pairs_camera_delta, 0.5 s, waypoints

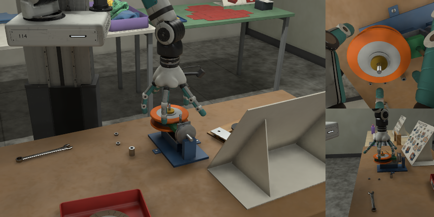R 20 0 1237, 0 89 45, -74 30 -61, 138, tips 0 -77 147, 112 -37 130, 45 62 146, -45 62 147, -112 -37 130. Camera 664, 1 -89 -45

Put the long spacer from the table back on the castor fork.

position x=-10 y=-44 z=-31 rotation rx=+0.0 ry=+0.0 rz=+0.1 grip=-29 thumb thumb_x=+0 thumb_y=+12 thumb_z=+0 index index_x=+0 index_y=+0 index_z=+0 middle middle_x=-10 middle_y=-14 middle_z=+0 ring ring_x=+10 ring_y=-13 ring_z=+0 little little_x=-1 little_y=-1 little_z=-1
